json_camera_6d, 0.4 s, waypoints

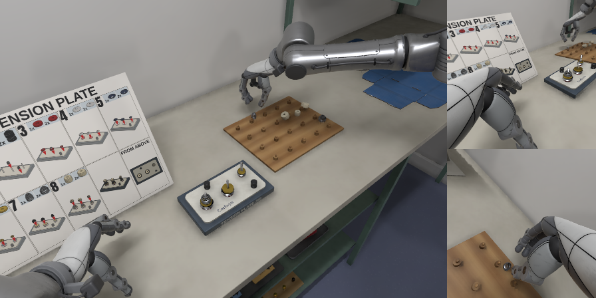R 97 -150 930, 3 73 68, -81 -38 45, 25, tips 15 30 134, 26 71 135, 7 71 135, -10 43 72. L -185 200 564, 41 46 79, 32 74 -60, 104, tips 9 10 133, 25 -112 135, 6 -113 135, -11 -113 131. Base. Camera 601, -4 -73 -68
{"right": {"position": [0.097, -0.150, 0.930], "rotation": [-0.583, 0.566, -0.582, -0.812, -0.376, 0.448], "gripper": 0.025, "thumb": [0.015, 0.030, 0.134], "index": [0.026, 0.071, 0.135], "middle": [0.007, 0.071, 0.135], "ring": [-0.010, 0.043, 0.072]}, "left": {"position": [-0.185, 0.200, 0.564], "rotation": [0.855, -0.494, -0.156, 0.317, 0.736, -0.598], "gripper": 0.104, "thumb": [0.009, 0.010, 0.133], "index": [0.025, -0.112, 0.135], "middle": [0.006, -0.113, 0.135], "ring": [-0.011, -0.113, 0.131]}, "base": [0.000, 0.000, 0.000]}

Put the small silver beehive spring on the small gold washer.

{"right": {"position": [0.098, -0.112, 0.964], "rotation": [-0.584, 0.569, -0.579, -0.811, -0.379, 0.446], "gripper": 0.025, "thumb": [0.015, 0.030, 0.134], "index": [0.026, 0.071, 0.135], "middle": [0.007, 0.072, 0.135], "ring": [-0.010, 0.043, 0.072]}, "left": {"position": [-0.185, 0.200, 0.564], "rotation": [0.855, -0.494, -0.156, 0.316, 0.736, -0.599], "gripper": 0.104, "thumb": [0.009, 0.010, 0.133], "index": [0.025, -0.112, 0.135], "middle": [0.006, -0.113, 0.135], "ring": [-0.011, -0.113, 0.131]}, "base": [0.000, 0.000, 0.000]}
